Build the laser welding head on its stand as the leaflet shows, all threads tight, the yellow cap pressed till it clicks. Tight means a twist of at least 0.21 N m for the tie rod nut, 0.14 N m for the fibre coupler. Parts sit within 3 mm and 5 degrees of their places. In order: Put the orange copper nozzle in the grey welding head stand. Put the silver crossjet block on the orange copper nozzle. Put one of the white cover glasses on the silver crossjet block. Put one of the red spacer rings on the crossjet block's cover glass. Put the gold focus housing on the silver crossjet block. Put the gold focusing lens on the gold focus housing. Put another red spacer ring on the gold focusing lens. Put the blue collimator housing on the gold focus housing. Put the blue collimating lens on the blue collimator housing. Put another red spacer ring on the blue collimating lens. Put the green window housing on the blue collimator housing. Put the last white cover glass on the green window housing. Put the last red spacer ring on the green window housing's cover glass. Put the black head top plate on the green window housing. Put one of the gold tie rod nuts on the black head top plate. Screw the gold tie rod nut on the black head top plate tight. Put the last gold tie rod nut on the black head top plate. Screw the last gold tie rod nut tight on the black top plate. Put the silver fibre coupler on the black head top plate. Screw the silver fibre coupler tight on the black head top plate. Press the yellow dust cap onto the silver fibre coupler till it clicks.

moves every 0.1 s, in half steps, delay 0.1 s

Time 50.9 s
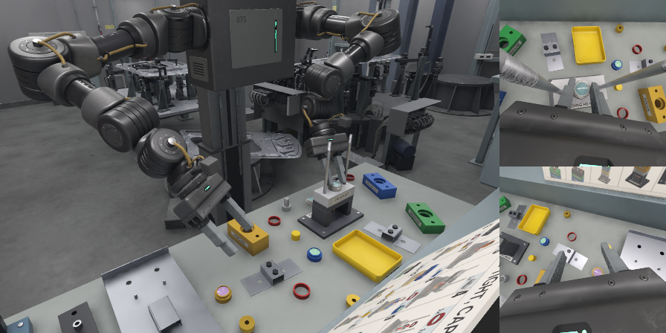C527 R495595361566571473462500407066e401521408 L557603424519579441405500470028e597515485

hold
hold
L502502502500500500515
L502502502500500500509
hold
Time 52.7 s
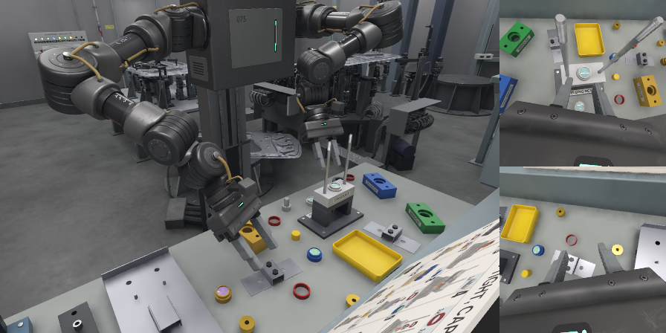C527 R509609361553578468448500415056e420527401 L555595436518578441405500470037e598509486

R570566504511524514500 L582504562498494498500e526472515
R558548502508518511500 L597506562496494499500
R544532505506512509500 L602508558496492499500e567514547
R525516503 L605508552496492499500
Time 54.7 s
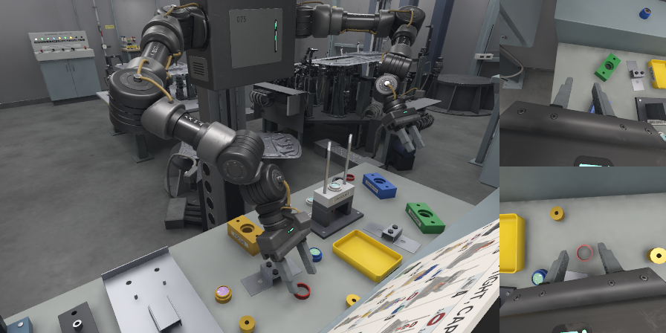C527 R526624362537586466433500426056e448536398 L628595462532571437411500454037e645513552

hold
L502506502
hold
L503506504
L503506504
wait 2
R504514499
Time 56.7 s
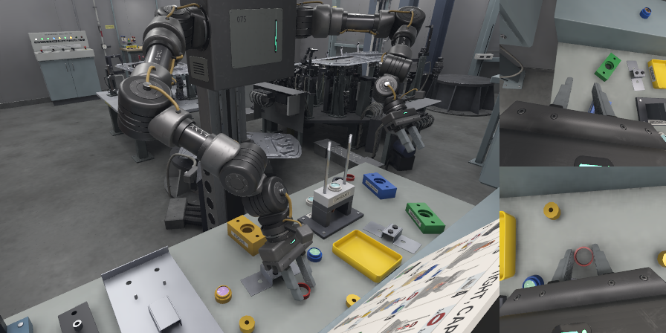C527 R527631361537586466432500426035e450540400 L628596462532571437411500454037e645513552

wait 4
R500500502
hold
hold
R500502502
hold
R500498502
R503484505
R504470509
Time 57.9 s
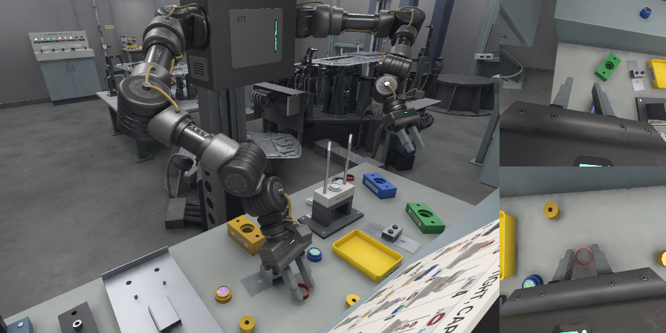C527 R527630361537586466432500426035e450539399 L628596462532571437411500454037e645513552

R504462522
R503462532
R503470534
R504482530
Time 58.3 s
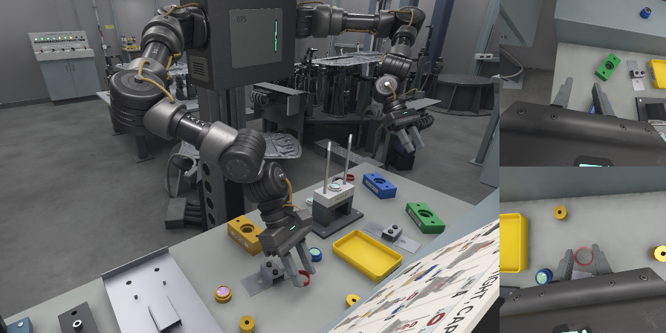C527 R527623364537586466432500426035e447536398 L628596462532571437411500454037e645513552

R504492518
hold
hold
R500494520500502500500
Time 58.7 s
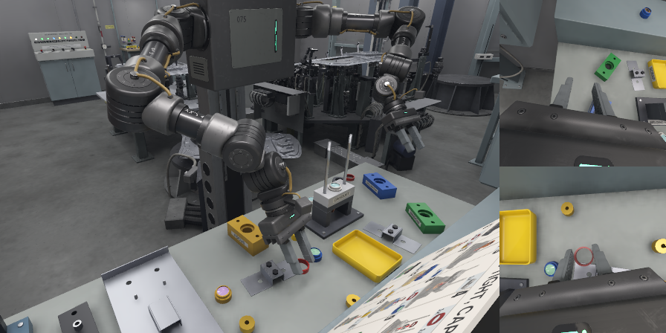C527 R527620368537586466432500426035e447535398 L628596462532571437411500454037e645513552

R501484543
R502472569500504502500
R504466587500504502500e489484496
R507460601
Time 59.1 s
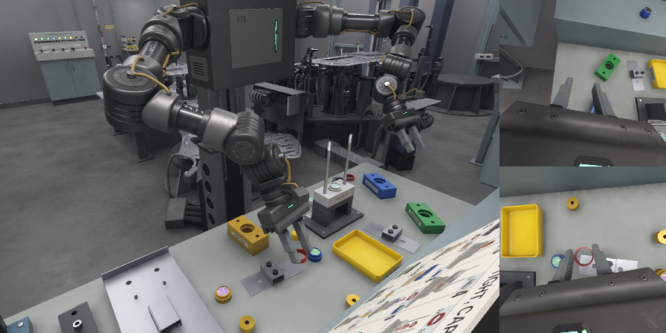C527 R527617376537586465431500428035e446534398 L628596462532571437411500454037e645513552

R511458610500504502500
R513458610
R517462611500504502500e552482495
R522464608500504502500e581456495
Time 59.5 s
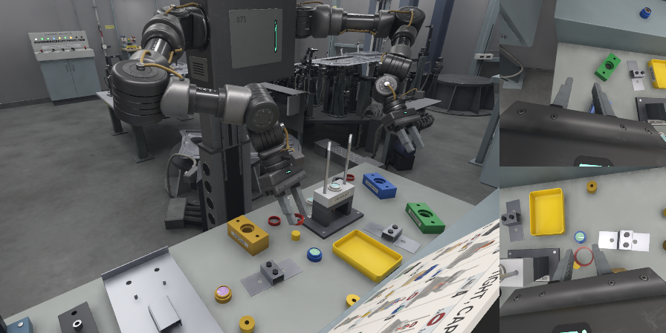C527 R528608397536586464429500429035e453531397 L628596462532571437411500454037e645513552

R530464606500506502500e613430501
R542466602e637410522
R551472600500504502500e645406539
R560480590501504504500e639410557
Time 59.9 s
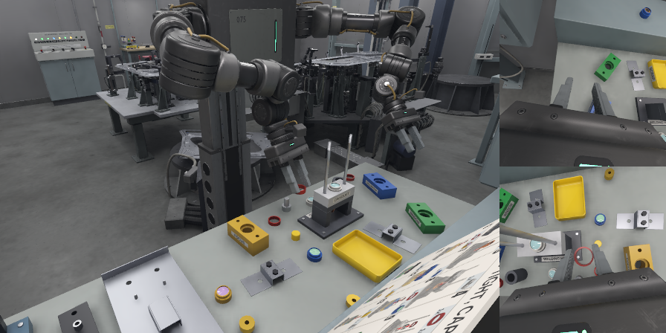C527 R534600418535586463427501431035e480518400 L628596462533571437411500454037e645513552

R563486575501506504500e611430563
R560492543500504502500e554468536
R558500512e512494508
R553510479
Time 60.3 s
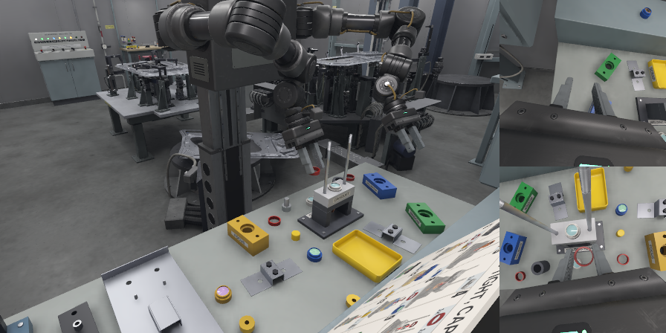C527 R546597433533587462425499434035e507504414 L628596463532571437411500454037e645513552

R549518459
R542520457
R534516466
R519510482
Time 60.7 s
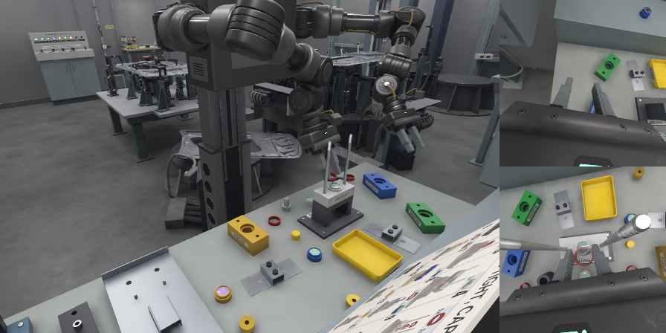C527 R556599427533587463425500434035e506506413 L628596462532571437411500454037e645513552

hold
R502502502
hold
hold
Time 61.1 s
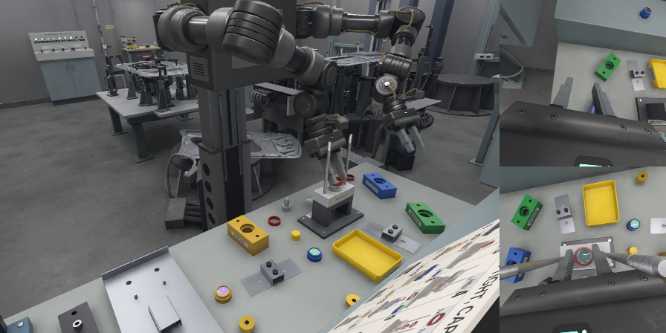C527 R558600424533587462425500434035e505508412 L628596462532571437411500454037e645513552

hold
R503508504
R501512504
R500514502
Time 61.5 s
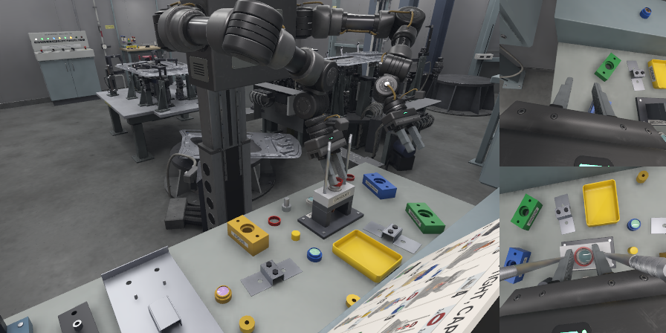C527 R558601424533587463425500434035e505508412 L628596462532571437411500454037e645513552

R500514502
R502514500
R502512502
R502508502
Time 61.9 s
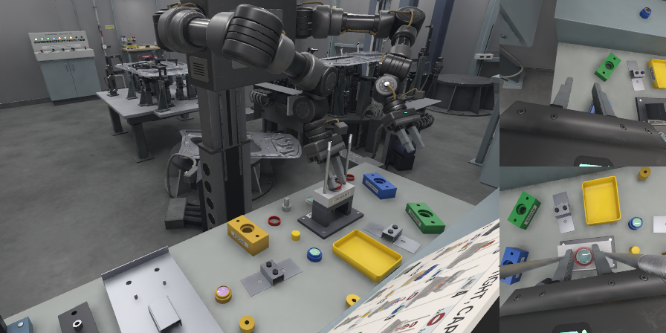C527 R558604424533587463425500434035e505510412 L628596462532571437411500454037e645513552

hold
hold
R500504502500500500515
R502504502500500500506
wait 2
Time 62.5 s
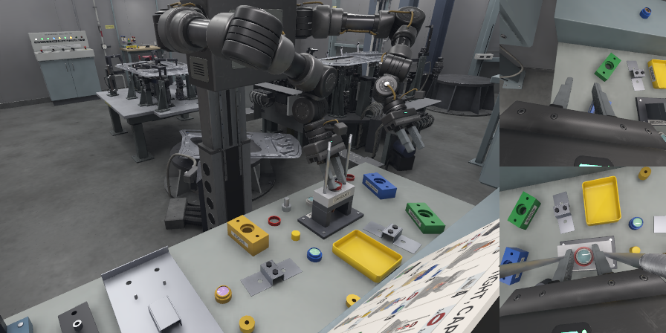C527 R558604424534586462425500433037e505511412 L628596462532571437411500454037e645513552

hold
R500502502
hold
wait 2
R495486513
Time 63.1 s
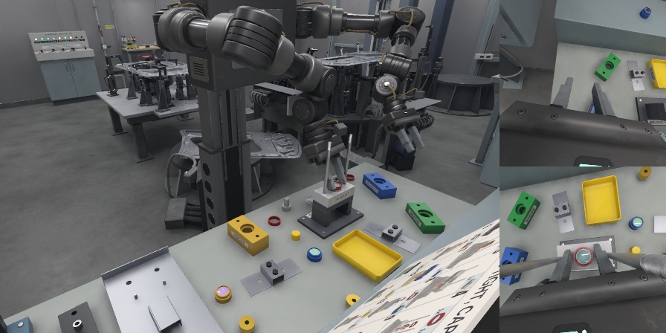C527 R558604424533586462425500433041e505511412 L628596462532571437411500454037e645513552

R485470526
R473460536e495454495
R462462541500500500535e503440504
R453478528e493452497
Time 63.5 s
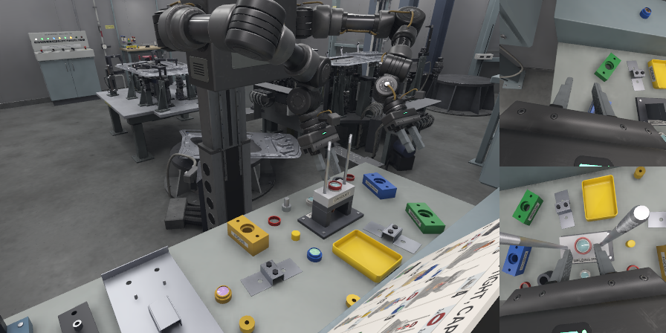C527 R553598429534586463425500433041e507506414 L628596462532571437411500454037e645513552

R447498511498502500500e472482481
R434516487
R421530472498502498500
R411538463495502497500
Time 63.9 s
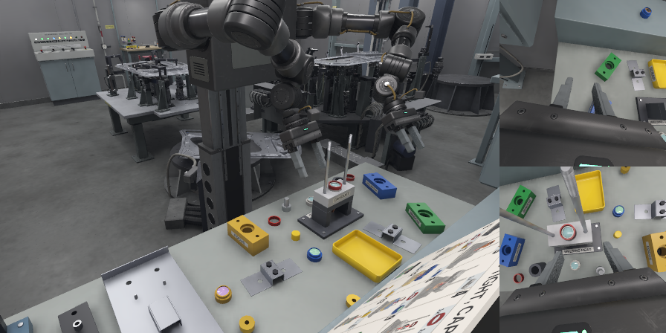C527 R541598430534586461425500434076e506500414 L628596462532571437411500454037e645513552

R404540463
R403538467498502498500
R404534469497502496500
R406532473497500496500e299570440
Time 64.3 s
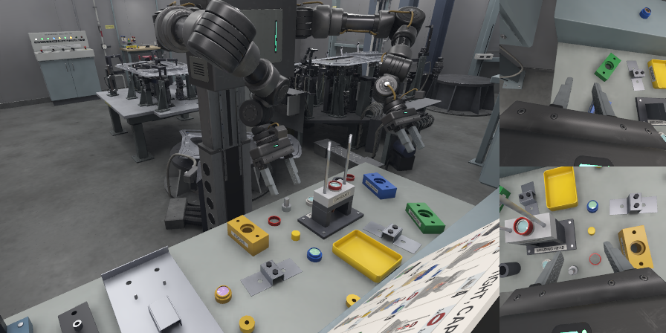C527 R521605421535584459424500435076e491509404 L628596462532571437411500454037e645513552

R413530473497500496500e249582454
R423524473497502496500e227580483
R431520474495502497500e224572521
R442514475493502497500e250558546
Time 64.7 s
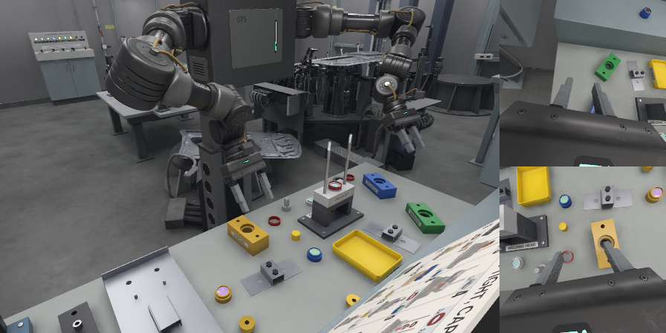C527 R502613413537583457423501436076e453523395 L628596462532571437411500454037e645513552

R457508478e303538555
R477502486498500498500e371516545
R497498495
hold
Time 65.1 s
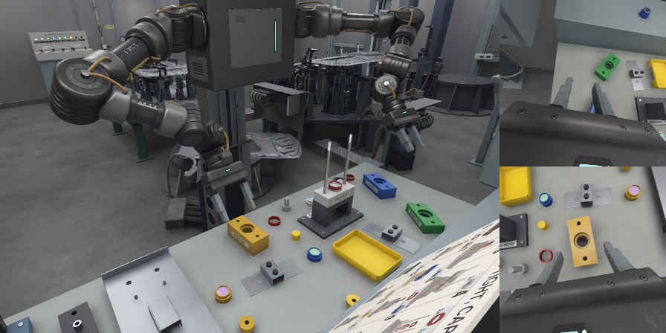C527 R492616409537581454423499436076e420531402 L627595462532571437411500454037e645513552

hold
hold
hold
R512512500500502500500
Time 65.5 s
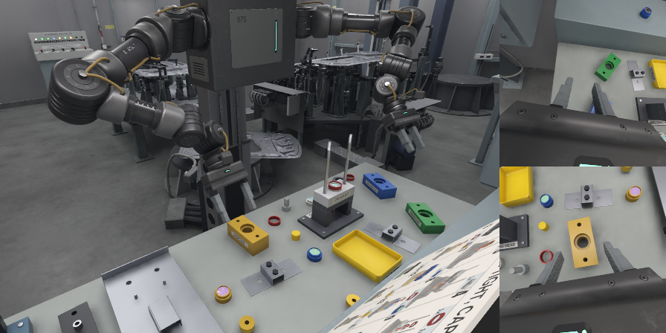C527 R493615409538581455423500436076e418532403 L628596462532571437411500454037e645513552

R517526494
R515538493500502502500
R509540496
R504536499
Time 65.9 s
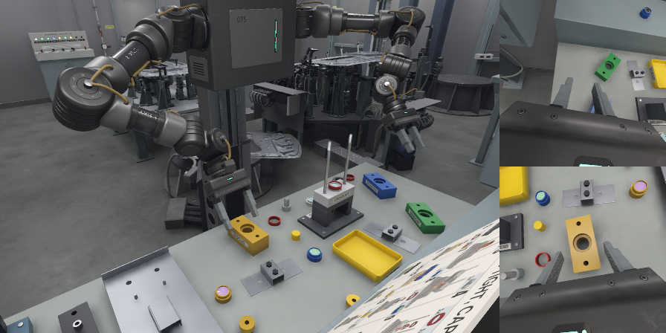C527 R494622407537581454422500437076e418536404 L628596462532571437411500454037e645513552

R502528502
R504516501
hold
hold
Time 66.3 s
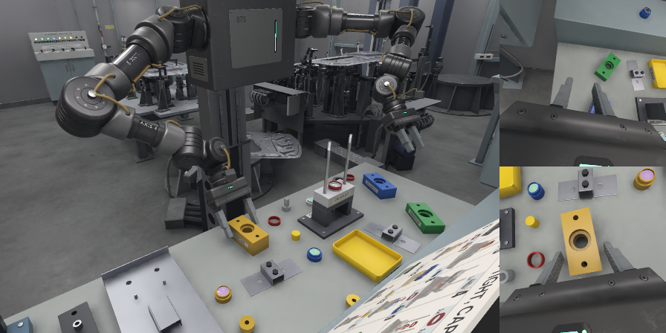C527 R494627407537581454422500437076e418540405 L628596462532571437411500454037e645513552

hold
R502500502500500500466
hold
hold
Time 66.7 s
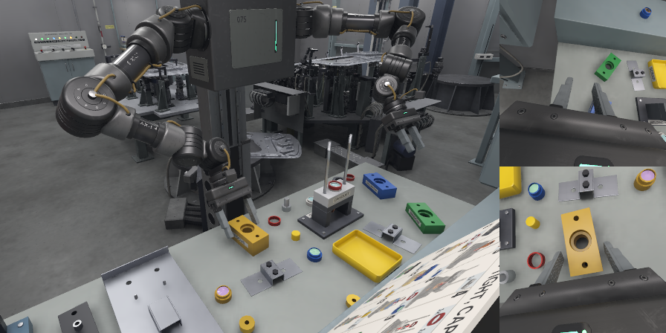C527 R494627407537581454422500437076e418540405 L628596462532571437411500454037e645513552

hold
hold
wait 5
R506500501
hold
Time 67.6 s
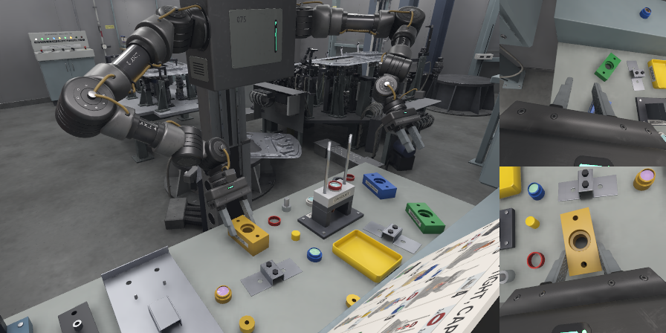C527 R494627407537581454422500437052e418540406 L628596462532571437411500454037e645513552

hold
hold
R507484503
R509468502500498500500
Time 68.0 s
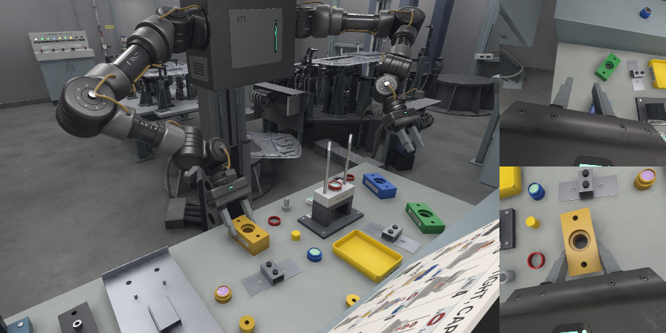C527 R494627407537581454422500437052e418540405 L628596462532571437411500454037e645513552

R513448501500494500500
R513440505500488500500
R513448505500488500500e475456497
R511464506500490500500e474468501
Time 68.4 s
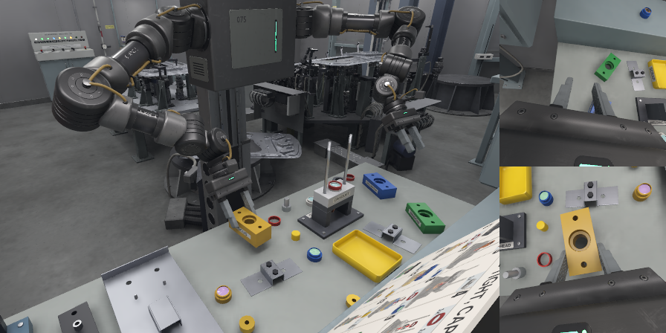C527 R496619407539581456425500433052e418534403 L628596462532571437411500454037e645513552

R509480504e471484506
Re469494510
hold
hold
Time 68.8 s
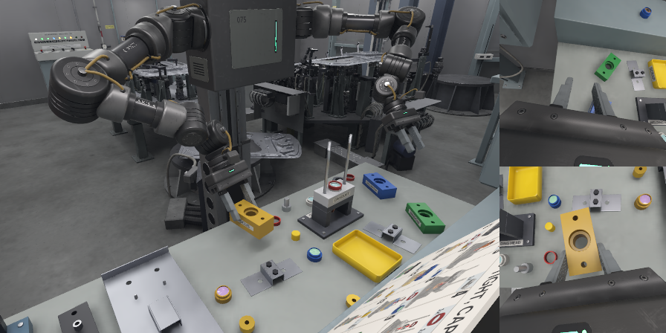C527 R496614408541581458428500430052e418531402 L628596462532571437411500454037e645513552

hold
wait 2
R505494505
R505494505498500498500
hold
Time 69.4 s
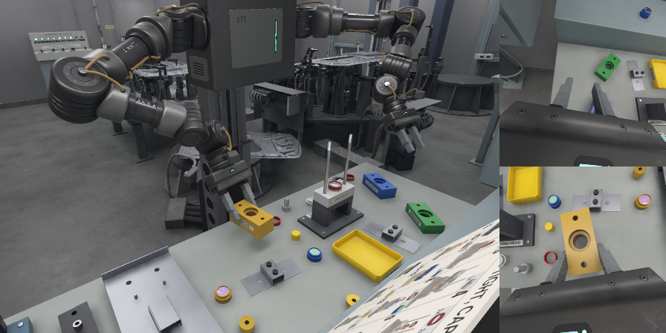C527 R496614408541581458428500430052e418531402 L628596462532571437411500454037e645513552

R505494503500500500500
hold
R509484506500496500500
R518468508500488500500
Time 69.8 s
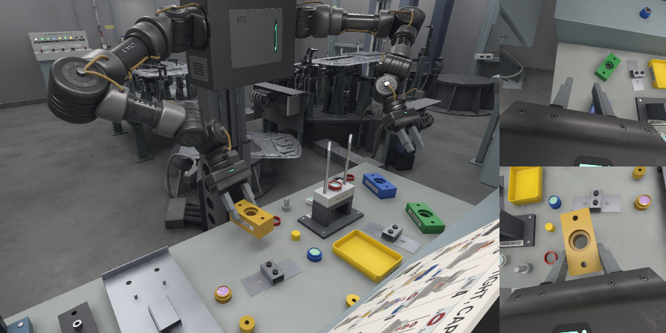C527 R496614408541581458429500430052e418531402 L628596462532571437411500454037e645513552

R529446510500478500500
R540426514500470500500
R544414517500464500500e481438498
R551406518500460500500e483430497
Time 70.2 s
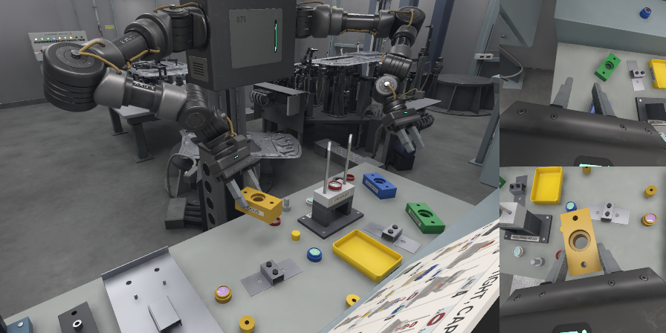C527 R502603409548581466442500418052e419524400 L628596462533571437411500454037e645513552

R550402516498460500500
R548400515498460498500
R546400517500460498500
R547402519500458498500
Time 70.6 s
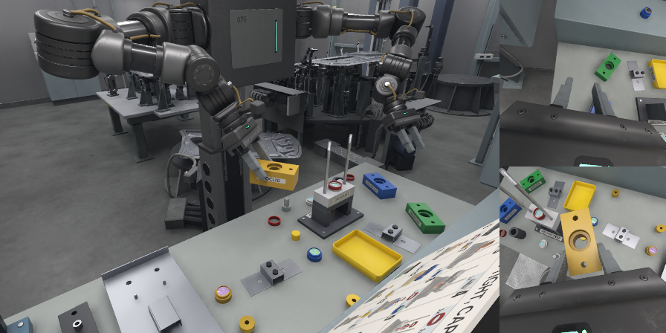C527 R511583411556581481469500405052e423509398 L628596462532571437411500454037e645513552

R549408518500458498500
R553412518500458498500
R555422517500460498500e499464506
R557428519500460498500e507464505
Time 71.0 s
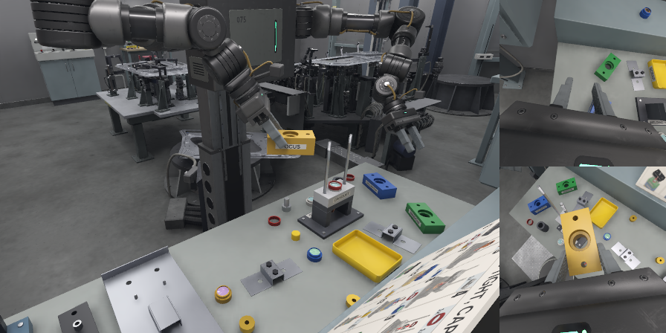C527 R520565415558581499499500400052e425498398 L628596462532571437411500454037e645513552

R559442520500460498500
R564456521500460498500
R572478520500460498500
R580498520500460498500
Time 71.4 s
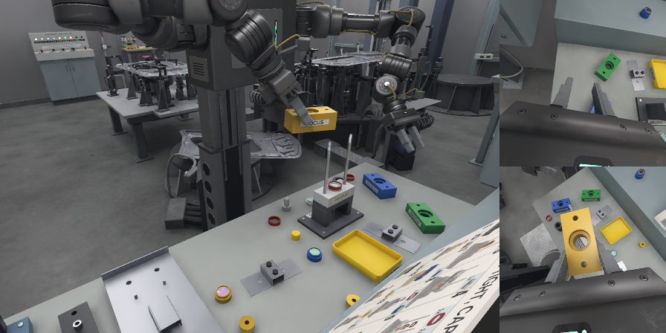C527 R533554419556581516528500404052e435491397 L628596462532571437411500454037e645513552

R582516522500462500500
R580526520500466500500
R565532517500472498500e551520500
R546534513500482498500e526520499
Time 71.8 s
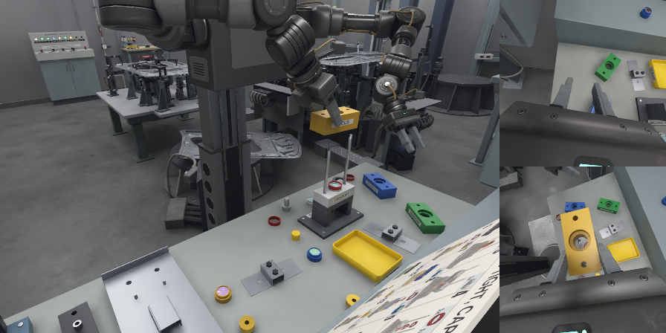C527 R549558423549581531553500415052e454492396 L628596462532571438411500454037e645513552

R524526507500490498500e502516498
R507512503
R500502502
hold
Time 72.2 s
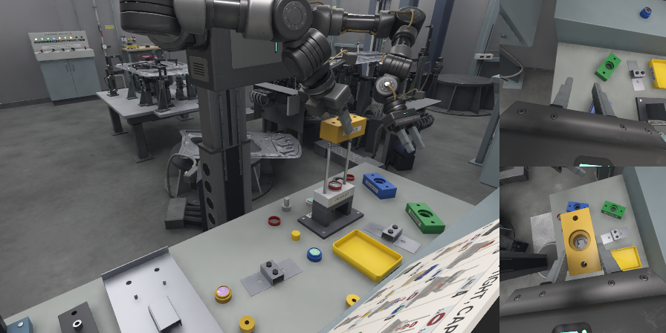C527 R554563424547581534559500419052e463494396 L628596462532571437411500454037e645513552

hold
R502498502502500500500
hold
hold
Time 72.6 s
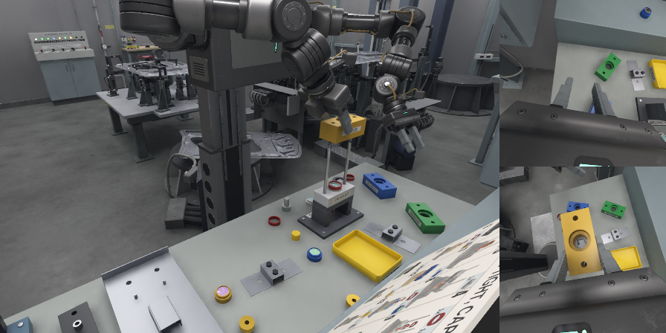C527 R554563424547581534558500419052e462494396 L628596462532571437411500454037e645513552

R498502502
R498506500
R498510500
R500508500
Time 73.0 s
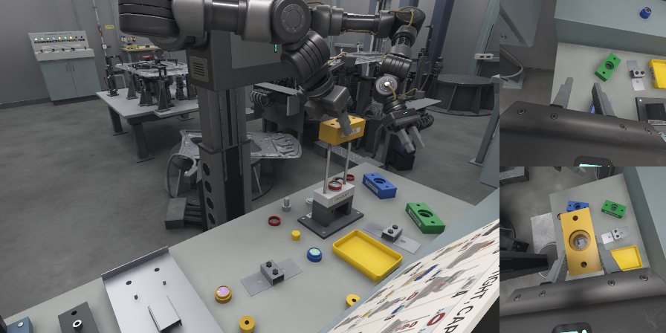C527 R553564423547581535558500419052e462495396 L628596462532571437411500454037e645513552

R502506502
R502504502
hold
hold
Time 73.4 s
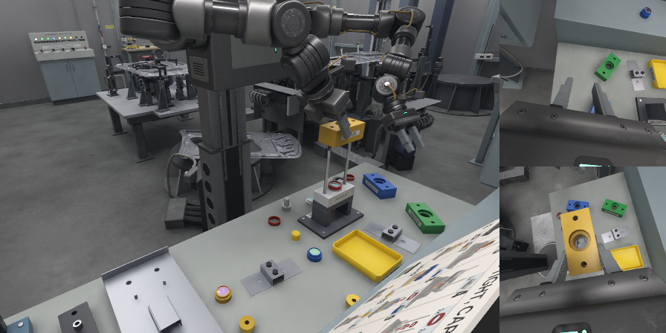C527 R553565423547581535559501419052e462496396 L628596462532571437411500454037e645513552

R502500502
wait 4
R500500500
hold
hold
hold
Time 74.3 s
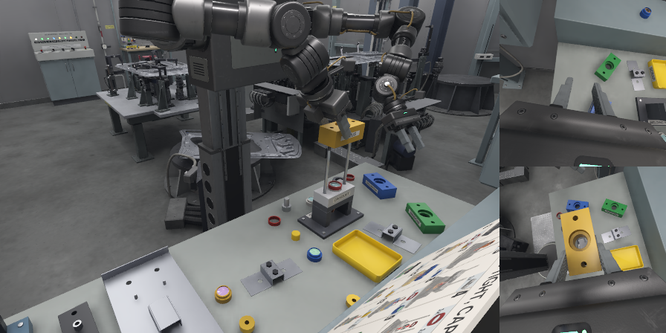C527 R553566423547581535558501419052e462496396 L628596462532571437411500454037e645513552

R498508500499500494500
R496516501498500492500
R496524501501500494500
R498528498
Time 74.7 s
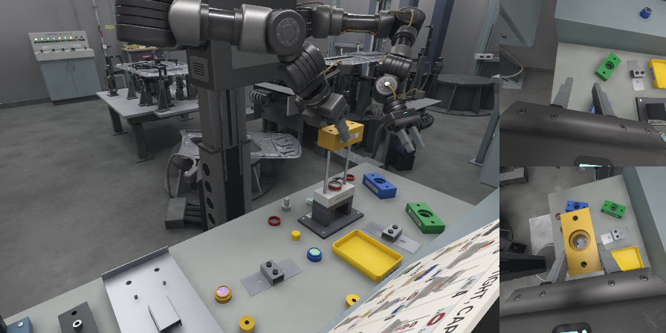C527 R553568423550579534559498419052e460498395 L628596462532571437411500454037e645513552

R498538498
R496548499
R496560501
R498570500
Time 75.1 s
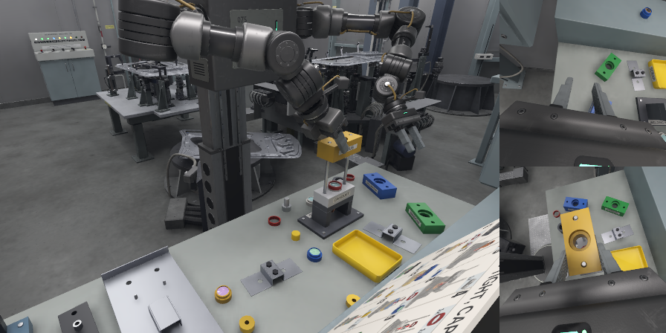C527 R553577423551579535558498419052e460504395 L628596462532571437411500454037e645513552

R498576500500500502500
R496576501
R496564501e484534499
R496550501e482524500
